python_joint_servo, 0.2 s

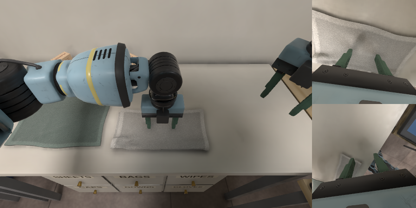R joints 138 62 -93 121 -75 97 -69, 420 -285 1011, 0 0 -100, -79 -62 0, 56. L joints 111 11 -89 97 82 -90 85, 451 -17 854, 0 0 -100, 0 -100 0, 68. Torso joints 381. Base. Head 0 52. Camera 199 0 1276, 62 0 -78, 0 -100 0
right.servo_j([2.415, 1.085, -1.621, 2.111, -1.305, 1.701, -1.199])
right.gripper.move(0.056)
left.servo_j([1.937, 0.193, -1.559, 1.687, 1.439, -1.574, 1.489])
left.gripper.move(0.068)
torso.move(0.381)
base.move(0.000, 0.000, 0.000)
head.move(-0.001, 0.900)

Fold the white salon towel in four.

left.servo_j([1.922, 0.194, -1.569, 1.684, 1.422, -1.561, 1.487])
head.move(0.001, 0.900)
